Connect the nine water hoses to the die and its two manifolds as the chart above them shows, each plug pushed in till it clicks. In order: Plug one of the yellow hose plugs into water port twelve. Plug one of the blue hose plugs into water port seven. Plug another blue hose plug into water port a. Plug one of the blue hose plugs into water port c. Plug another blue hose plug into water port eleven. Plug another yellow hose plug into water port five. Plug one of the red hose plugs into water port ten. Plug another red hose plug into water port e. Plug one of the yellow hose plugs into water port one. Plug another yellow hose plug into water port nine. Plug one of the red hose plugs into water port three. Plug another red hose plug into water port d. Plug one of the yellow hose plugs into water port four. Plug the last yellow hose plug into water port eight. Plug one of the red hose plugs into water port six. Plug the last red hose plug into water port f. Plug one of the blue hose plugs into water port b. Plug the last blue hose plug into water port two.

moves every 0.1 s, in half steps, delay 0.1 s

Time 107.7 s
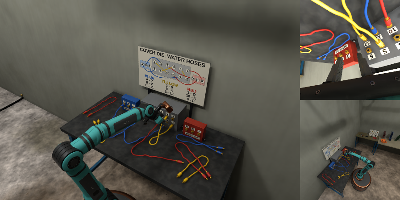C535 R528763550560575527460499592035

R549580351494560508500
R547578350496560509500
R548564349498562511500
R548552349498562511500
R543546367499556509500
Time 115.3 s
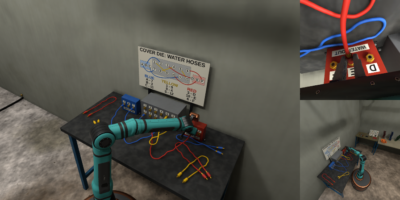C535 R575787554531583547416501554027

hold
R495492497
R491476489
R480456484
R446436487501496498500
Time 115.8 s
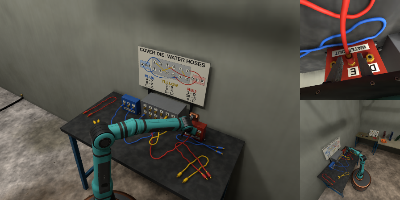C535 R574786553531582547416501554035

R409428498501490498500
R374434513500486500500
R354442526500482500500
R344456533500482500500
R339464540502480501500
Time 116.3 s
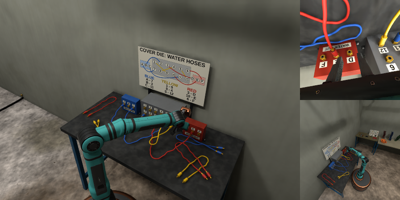C535 R552773555528582550412502547035

R338472541501480503500
R337478543501480503500
R335484542501480503500
R332486542502478501500
R331492544502478501500
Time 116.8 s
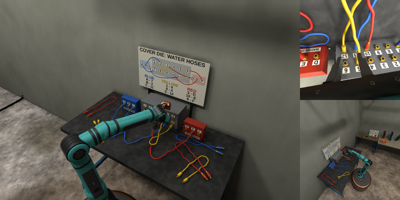C535 R521768564521582553407501536035

R333494545500478500500
R336500545499480502500
R337500543501480503500
R337502543501480503500
R334502544502478501500
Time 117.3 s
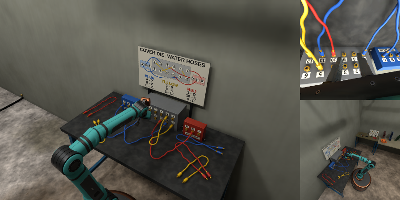C535 R483767574513582555402502520035

R334504544502478501500
R331508544501478503500
R333510545501478503500
R333514545501478503500
R336520545501480503500
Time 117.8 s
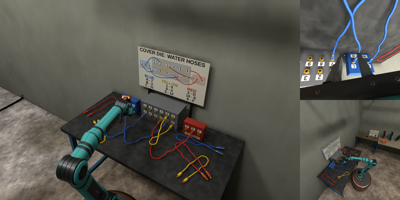C535 R451768583505582557400502507035

R336526545501480503500
R336530545501480503500
R337534543501478503500
R341540541501480503500
R348548541501480503500
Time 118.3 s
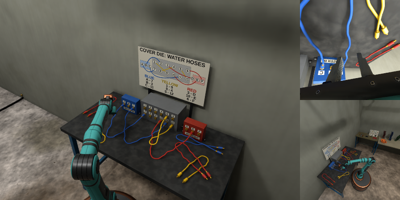C535 R417774593497582557400502492035

R367554535501482503500
R391558527501486503500
R430556517499490502500
R463550508
R486534503
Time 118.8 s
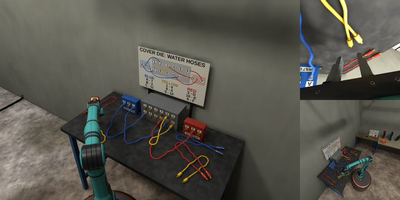C535 R391785600490582556402501481035

hold
R498504499502500501500
hold
hold
hold
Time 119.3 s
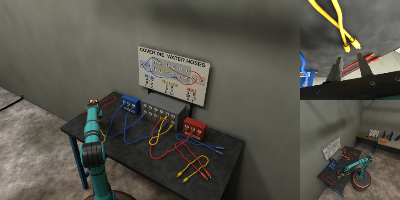C535 R389790601489582556402501480035

R503502514500502500491
R502508528500504500500
R503518546500506500500
R503528548500506500500
R503540538
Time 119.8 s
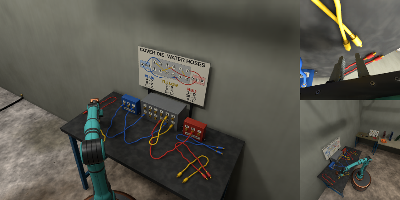C535 R389792606491582556402501483026

R501546523
R501546506500502500500
R500538493
R500524483
R501510477
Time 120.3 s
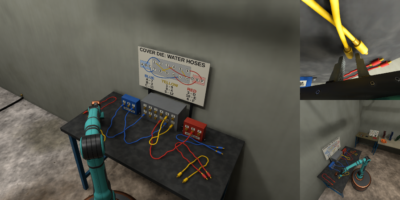C535 R389802609492582556401501484026

R501504477
R502502482
hold
R501498496
hold
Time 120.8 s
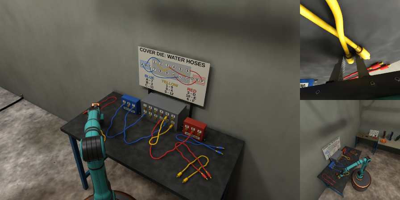C535 R390802606492582556401501484026

R499498497500500500474
hold
hold
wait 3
R501476498
R502450497503500499500
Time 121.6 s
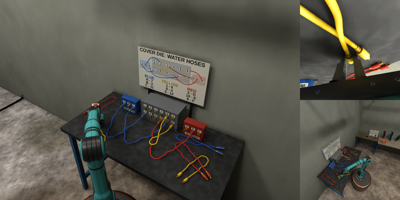C535 R390803606492582556401501484016

R512414489507502500500
R522386479511502502500
R536366469515504503500
R546354461519506504500
R551352457523506501500
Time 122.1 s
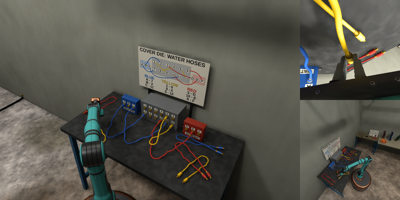C535 R393785604492579560401500486016

R551352455523508501500
R551354455523508501500
R551354455525510503500
R553352454525510503500
R555350455526510501500
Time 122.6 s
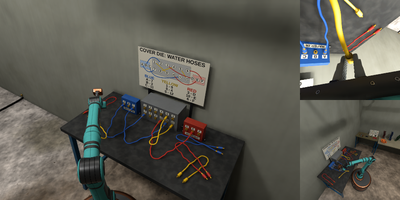C535 R404751594494566574400500492016

R553350454524508500500
R551350455524508500500
R545348456524506500500
R541348458524506500500
R539346461522504500500
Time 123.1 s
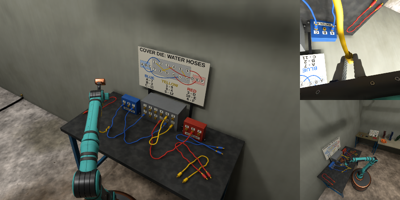C535 R414722585498554584400501497016

R539344461522502500500
R543348459520504499500
R555358455520508499500
R582390445516518499500
R610428435513530499500
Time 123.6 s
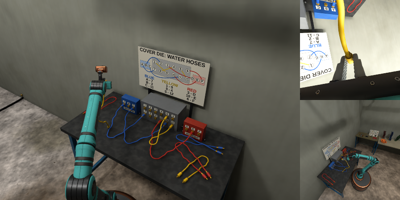C535 R424690577500540592400501500016

R633472426508540498500
R644502424506548499500
R645524427501550498500
R638530430501548498500
R622532439498544499500
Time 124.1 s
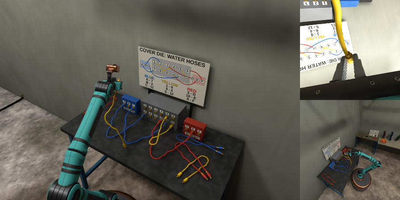C535 R450683562524534591403500526016

R608530446498538499500
R592528454498534499500
R580524461498528499500
R553518473498520499500
R529510486
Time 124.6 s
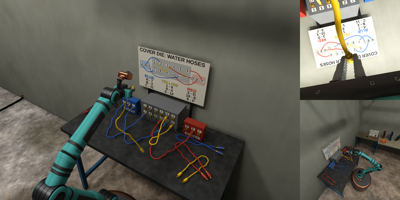C535 R472688550548534581414500550016

hold
hold
hold
hold
hold
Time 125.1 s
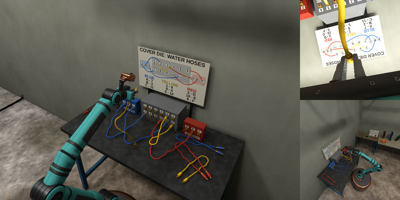C535 R476690549552534579416501555016

R502500501
R502502501
hold
hold
hold
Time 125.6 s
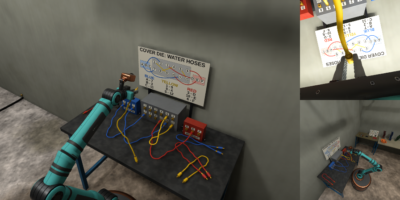C535 R476690549552534579416501554016

hold
hold
hold
hold
hold
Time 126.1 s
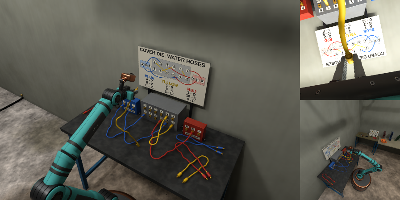C535 R476690549552534579416501554016

hold
hold
hold
hold
hold
